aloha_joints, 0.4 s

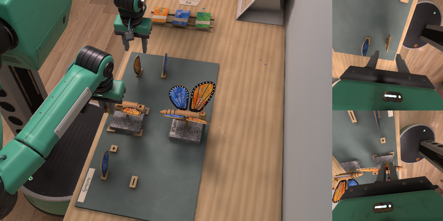R joints 82 59 -75 136 -85 93 -18, 399 -214 166, -1 10 -99, -100 -6 1, 11. L joints 89 28 -87 128 91 -96 14, 391 65 147, 0 6 -100, -100 -6 0, 50. Torso joints 585. Camera 738 -798 1015, -17 58 -80, 97 26 -1
[1.545, 0.489, -1.511, 2.235, 1.592, -1.682, 0.241, 0.46, 1.424, 1.038, -1.305, 2.365, -1.488, 1.623, -0.307, 0.10, 0.585]

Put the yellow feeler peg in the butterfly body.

[1.545, 0.489, -1.510, 2.235, 1.593, -1.682, 0.241, 0.46, 1.443, 0.890, -1.303, 2.296, -1.491, 1.636, -0.227, 0.00, 0.585]
